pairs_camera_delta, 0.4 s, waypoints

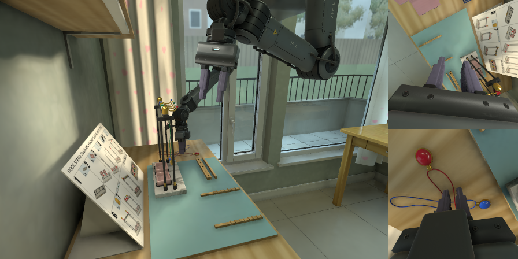R -67 119 1102, 2 95 30, -24 29 -93, 14. L 43 -85 498, -14 96 25, -93 -21 31, 34. Base. Camera 472, -2 -95 -30

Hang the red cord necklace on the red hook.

R: position x=+0 y=+22 z=+7 rotation rx=+0.0 ry=+0.0 rz=+0.1 | L: position x=+0 y=+0 z=+0 | base forward=+0 left=+0 turn_left=+0.0
